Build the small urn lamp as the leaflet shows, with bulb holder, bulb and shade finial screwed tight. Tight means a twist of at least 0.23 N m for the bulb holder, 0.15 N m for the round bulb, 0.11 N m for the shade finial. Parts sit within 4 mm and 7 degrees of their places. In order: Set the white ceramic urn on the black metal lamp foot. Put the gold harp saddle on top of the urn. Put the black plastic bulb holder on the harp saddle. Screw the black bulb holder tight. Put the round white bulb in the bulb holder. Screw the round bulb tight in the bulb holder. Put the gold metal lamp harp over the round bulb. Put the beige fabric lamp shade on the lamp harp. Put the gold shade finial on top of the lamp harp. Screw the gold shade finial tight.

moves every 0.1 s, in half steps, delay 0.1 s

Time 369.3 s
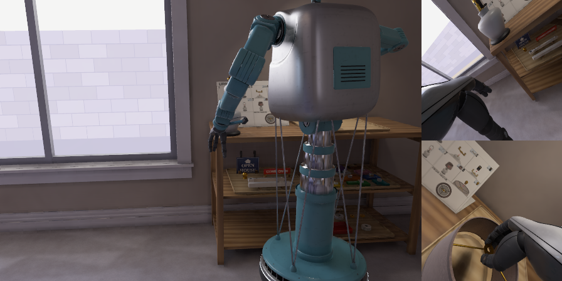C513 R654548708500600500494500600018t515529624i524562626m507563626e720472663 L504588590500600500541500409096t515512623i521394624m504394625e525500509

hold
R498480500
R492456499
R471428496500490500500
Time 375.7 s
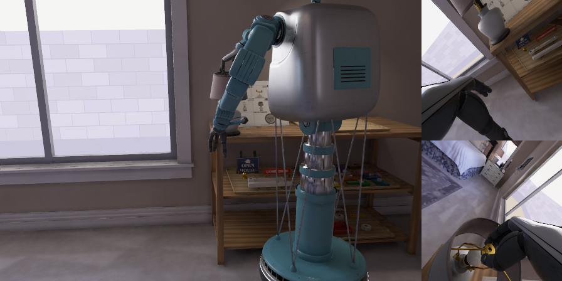C513 R520511682500600500401500514016t515530624i524561625m507560624e616462685 L504588589500600500541500409096t515512623i521394624m504394625e525500509

R502504500
hold
R502502500
hold
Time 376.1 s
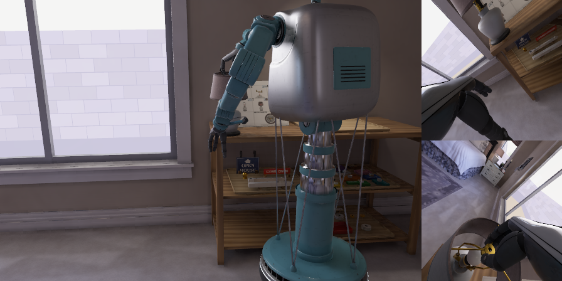C513 R520510682500600500401500514016t515530624i524561625m507561624e617462685 L504588589500600500541500409096t515512623i521394624m504394625e525500509

R502500500
hold
hold
hold
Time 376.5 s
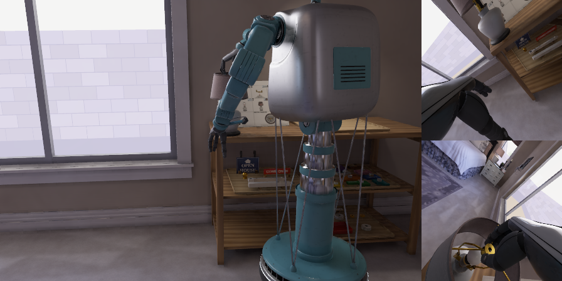C513 R520510682500600500401500514016t515530624i524561625m507561625e617462685 L504588589500600500541500409096t515512623i521394624m504394625e525500509

hold
hold
Rt500501500i500499500
Rt501500500i500499500
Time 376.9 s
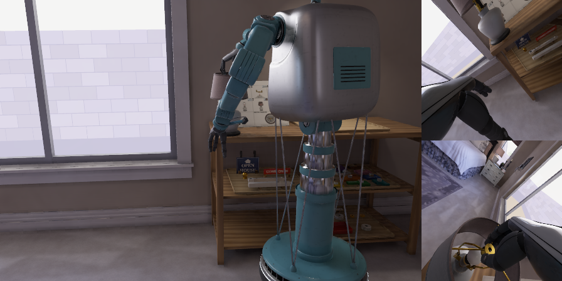C513 R520510682500600500401500514016t515530624i524561626m507561625e617462685 L504588589500600500541500409096t515512623i521394624m504394625e525500509

Rt500499500i500501500m500501500
R500502500t500498500i500502500m500502500
Rt500498500i500503500m500503500
Rm500503500
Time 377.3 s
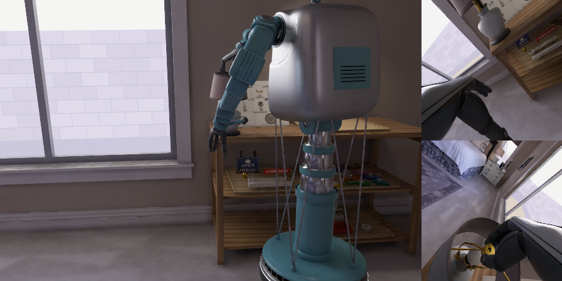C513 R520510682500600500401500514020t515528624i524563626m507562625e617462685 L504588589500600500541500409096t515512623i521394624m504394625e525500509

Rt500500499i500502500
Rt500501500m500502501
R500502500t500499500i500503500m500504501
hold
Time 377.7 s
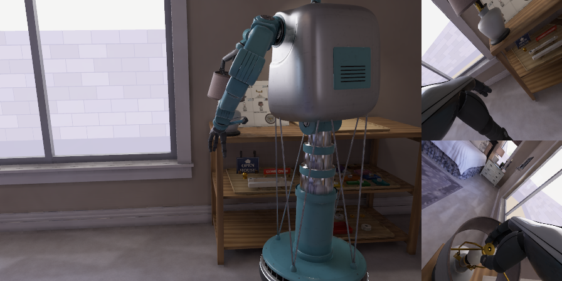C513 R520510682500600500401500514023t515527624i524565626m506565625e617462685 L504588589500600500541500409096t515512623i521394624m504394625e525500509

R500504500t500497500i499507499m500507500
R500506500m500506500
R502506500t500496500i500507499m500507501
hold
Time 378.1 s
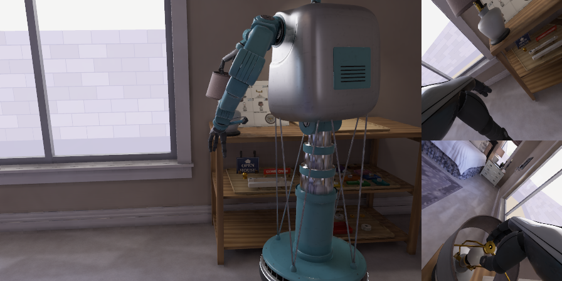C513 R520511682500600500401500514033t515524624i523572625m506571624e617462685 L504588589500600500541500409096t515512623i521394624m504394625e525500509

hold
R500506502i500501501
Ri500499501
Rm500501502
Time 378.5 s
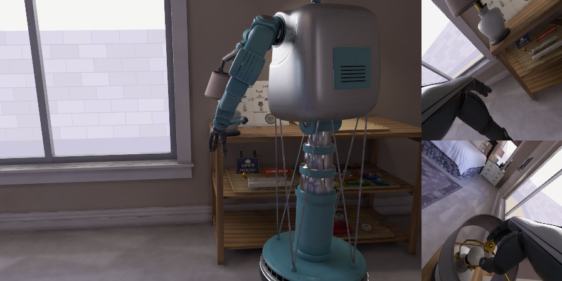C513 R520511682499600500401500514037t515522624i524575625m506573625e617462685 L504588589500600500541500409096t515512623i521394624m504394625e525500509

Ri500498500
Ri500498500m500501502
Ri500498500m500500501
Ri500498500
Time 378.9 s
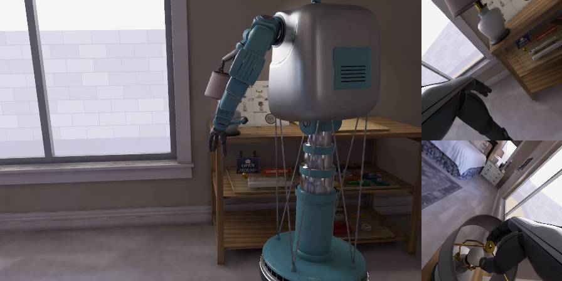C513 R520510682499600500401499514035t515522624i524572625m506573625e617462685 L504588589500600500541500409096t515512623i521394624m504394625e525500509

Ri500498500
hold
hold
Rm500500501
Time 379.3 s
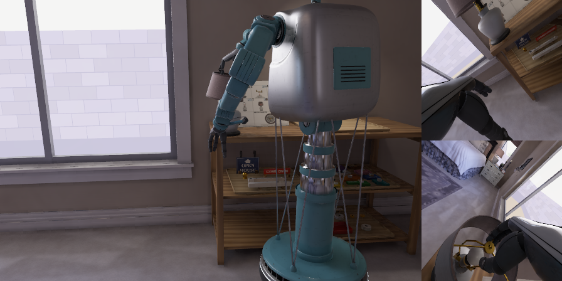C513 R520510682499600500401499514034t515522624i524571625m506572625e617462685 L504588589500600500541500409096t515512623i521394624m504394625e525500509

hold
Rt500498500i500502500m500503501
R502504502i500503500
Rt500495500i500505500m500507501
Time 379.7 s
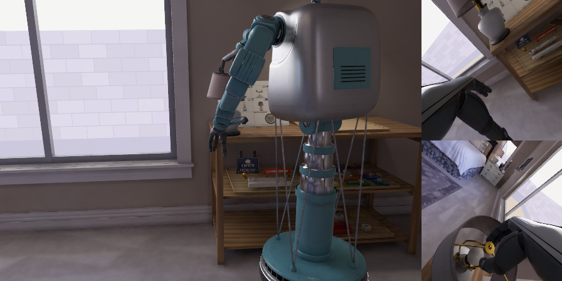C513 R520510682499600500401499514037t515521624i524572626m506573625e617462685 L504588589500600500541500409096t515512623i521394624m504394625e525500509

R500502502i500504500m500507501
R498502502t500495501i500505500m500509501
R496500502t500495500i500505500m500508500
Ri500505500m500503499
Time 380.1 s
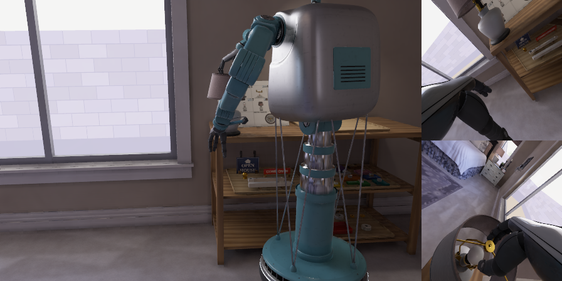C513 R520511682500600500401500514050t515515624i524578626m506582626e617462685 L504588590500600500541500409096t515512623i521394624m504394625e525500509

Rt500495500i500506500m500502499
Ri500504500
hold
hold
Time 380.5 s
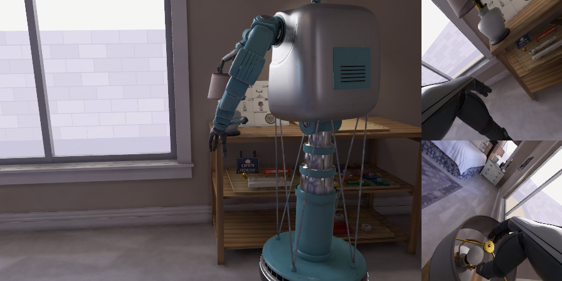C513 R520510682500600500401500514057t515511624i524583626m506583625e616462685 L504588589500600500541500409096t515512623i521394624m504394625e525500509

hold
hold
hold
hold
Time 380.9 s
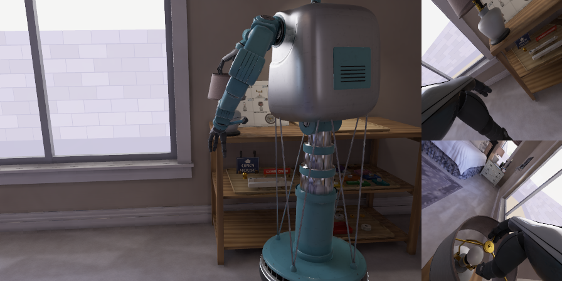C513 R520510682500600500401500514058t515511624i524583626m506584625e616462685 L504588589500600500541500409096t515512623i521394624m504394625e525500509

hold
R500502500
hold
R502504498
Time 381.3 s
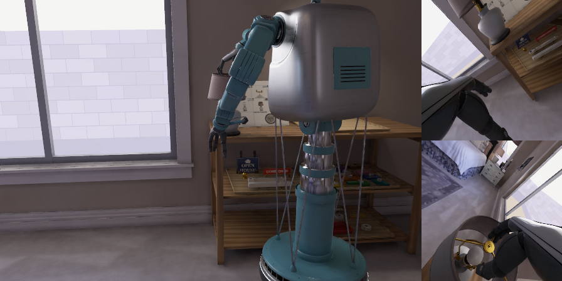C513 R520511682500600500401500514058t515511624i524583626m506584625e616462685 L504588589500600500541500409096t515512623i521394624m504394625e525500509

R504504498
hold
R502504500
R500506500
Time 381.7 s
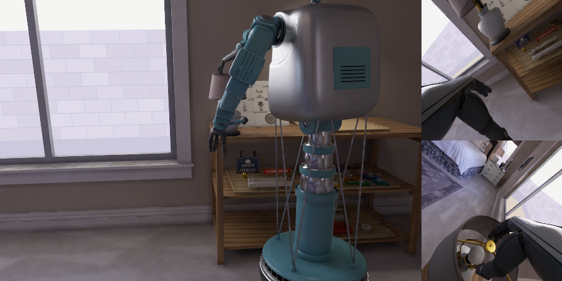C513 R521511682500600500401500514058t515511624i524583626m506584625e617462685 L504588589500600500541500409096t515512623i521394624m504394625e525500509

R500508500
R500506500
R500504500
hold
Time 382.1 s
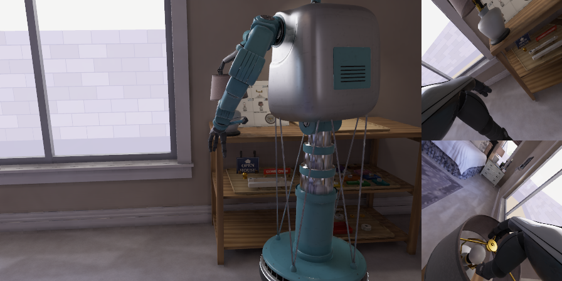C513 R521512682500600500401500514058t515511624i524583626m506584625e617463685 L504588589500600500541500409096t515512623i521394624m504394625e525500509

R500502500
hold
hold
hold
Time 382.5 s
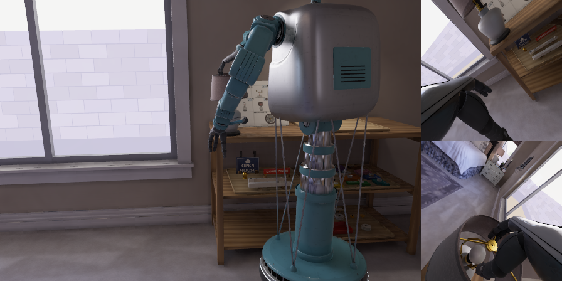C513 R521513682500600500401500514058t515511624i524583626m506584625e617463685 L504588589500600500541500409096t515512623i521394624m504394625e525500509

hold
hold
hold
R500498500
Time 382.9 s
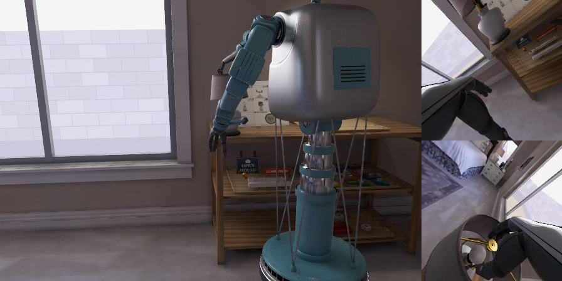C513 R521513682500600500401500514058t515511624i524583626m506584625e617463685 L504588589500600500541500409096t515512623i521394624m504394625e525500509

R498496500
R496492501
R492490501
R490488501
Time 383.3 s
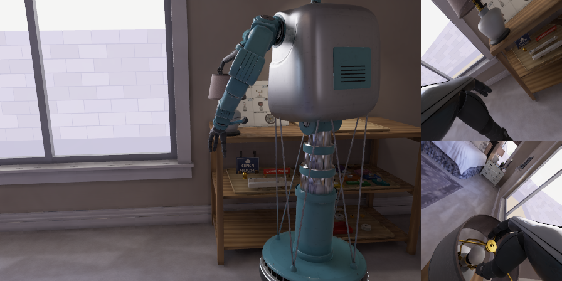C513 R520511682500600500401500514058t515511624i524583626m506584625e616463685 L504588589500600500541500409096t515512623i521394624m504394625e525500509

R490490501
R490492501
R488496502
R486498504
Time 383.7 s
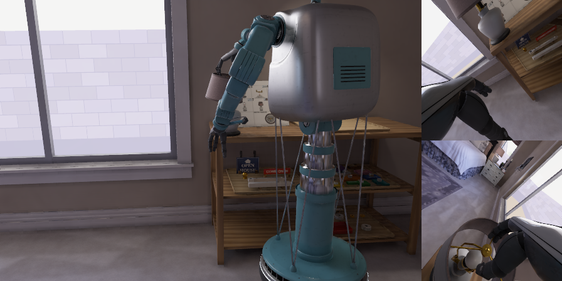C513 R518510682500600500401500514058t515511624i524583626m506584625e614462683 L504588590500600500541500409096t515512623i521394624m504394625e525500509

R486500504
R488500504
R492500501
R496500501
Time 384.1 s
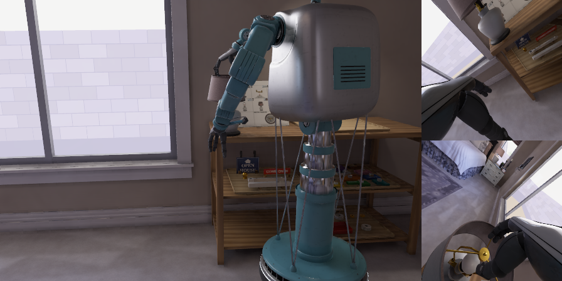C513 R515510683500600500401500514058t515511624i524583626m506584625e611463681 L504588589500600500541500409096t515512623i521394624m504394625e525500509

R498500500
hold
hold
hold
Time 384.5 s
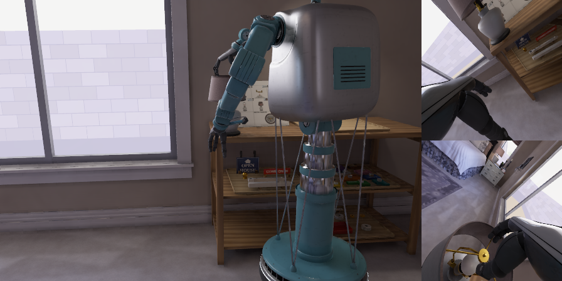C513 R515510683500600500401500514058t515511624i524583626m506584625e611463681 L504588589500600500541500409096t515512623i521394624m504394625e525500509

hold
hold
hold
hold
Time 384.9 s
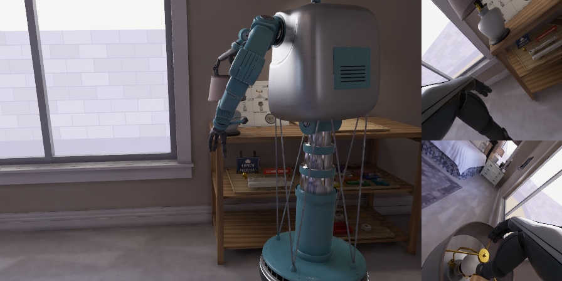C513 R515510683500600500401500514058t515511624i524583626m506584625e611463681 L504588589500600500541500409096t515512623i521394624m504394625e525500509

hold
hold
hold
hold
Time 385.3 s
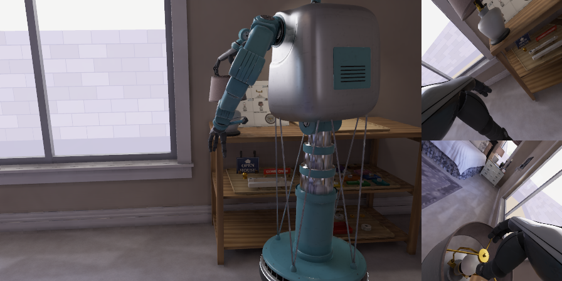C513 R515510683500600500401500514058t515511624i524583626m506584625e611463681 L504588589500600500541500409096t515512623i521394624m504394625e525500509

hold
hold
hold
R500484500
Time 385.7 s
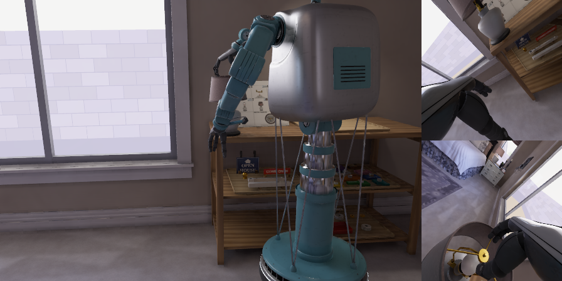C513 R515510683500600500401500514058t515511624i524583626m506584625e611463681 L504588589500600500541500409096t515512623i521394624m504394625e525500509

R500470498
R500462498
R500464500e499474496
R500478502
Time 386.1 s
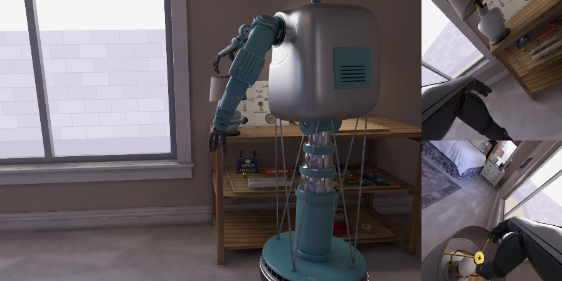C513 R515503683500600500401500514058t515511624i524583626m506584625e611459681 L504588589500600500541500409096t515512623i521394624m504394625e525500509

hold
hold
R500500500
L500504500
R500498500e500504502 L500510500e504510501
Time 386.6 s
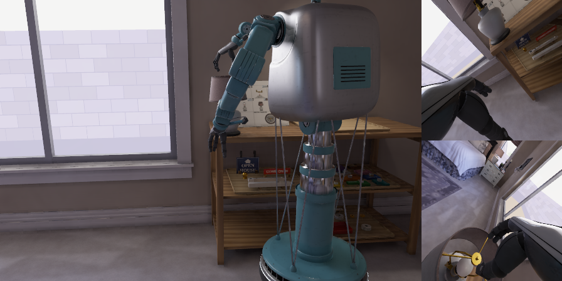C513 R515502683500600500401500514058t515511624i524583626m506584625e611458681 L504589589500600500541500409096t515512623i521394624m504394625e525500509

Re501508504 L500516500e506518501
R500498500e501510506 L500524500e506524501
R500496500502500502500e499512506 L500528500e506526503
Re499514506 L500532500e507530505
